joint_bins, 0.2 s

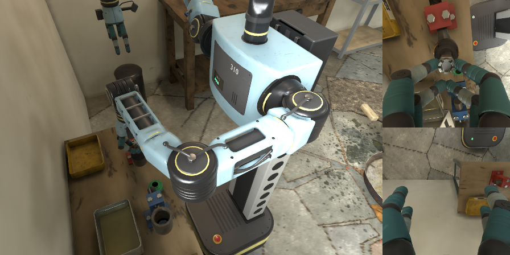R joints 19 121 -7 114 -58 91 107, 352 -408 334, 0 0 -100, 0 100 0, 112, tips 19 -66 131, 19 66 131, -19 66 131, -19 -66 131. L joints 85 11 -88 93 -95 91 -112, 416 -40 159, 0 0 -100, -97 24 0, 18, tips 19 17 130, 19 -17 131, -19 -6 127, -19 6 127. Torso joints 731. Base. Camera 457 494 778, -28 -63 -72, -91 41 0

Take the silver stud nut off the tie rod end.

128 128 128 128 128 128 128 255 128 128 128 128 128 128 128 128 128 128 128 128 127 129 129 132 127 129 180 6 128 129 128 128 128 128 128 127 128 128 129 128 128 128 128 128
